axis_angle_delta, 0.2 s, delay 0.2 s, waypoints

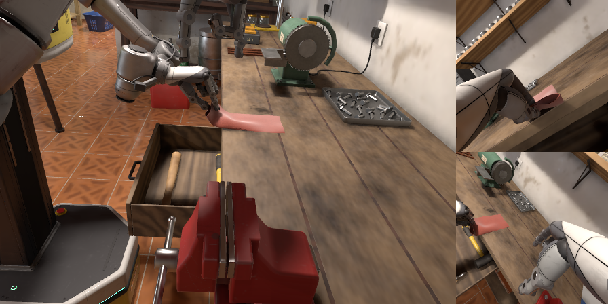R 549 -385 472, 0 0 -100, 91 42 0, 57, tips 10 1 134, 16 101 135, 7 47 80, -11 43 71. L 556 -111 258, 59 0 -81, -81 1 -59, 0, tips 17 -41 135, 19 -57 136, 7 -49 68, -11 -47 60. Camera 555 -962 613, 5 86 -50, 100 -2 7

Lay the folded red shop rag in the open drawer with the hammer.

right position: 0.0 0.1 0.0; rotation: -0.53 0.72 -0.44 0.7; gripper: 5.7; thumb: 0.0 0.0 0.0; index: 0.0 0.0 0.0; middle: 0.0 0.0 0.0; ring: 0.0 0.0 0.0
left position: -0.7 -0.9 1.9; rotation: 0.11 0.87 -0.47 8.9; thumb: 0.3 -2.2 -0.8; index: 0.3 2.1 -0.9; middle: 0.0 0.1 0.1; ring: 0.0 0.1 0.0
